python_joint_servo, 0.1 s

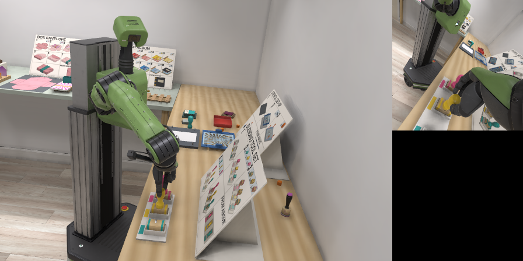R joints -51 139 55 95 44, 486 -423 102, 0 0 -100, -32 95 0, 26, tips 15 26 124, 24 65 126, 6 67 125, -10 40 66. Torso joints 514. Base. Camera 902 -1198 675, -35 85 -39, 90 42 10
arm.servo_j([-0.892, 2.426, 0.954, 1.660, 0.762])
arm.gripper.move(0.026)
arm.move_thumb(0.015, 0.026, 0.124)
arm.move_index(0.024, 0.065, 0.126)
arm.move_middle(0.006, 0.067, 0.125)
arm.move_ring(-0.010, 0.040, 0.066)
torso.move(0.514)
base.move(0.000, 0.000, 0.000)

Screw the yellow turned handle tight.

arm.gripper.move(0.017)
arm.move_thumb(0.015, 0.030, 0.124)
arm.move_index(0.024, 0.059, 0.126)
arm.move_middle(0.006, 0.062, 0.125)
arm.move_ring(-0.010, 0.040, 0.065)
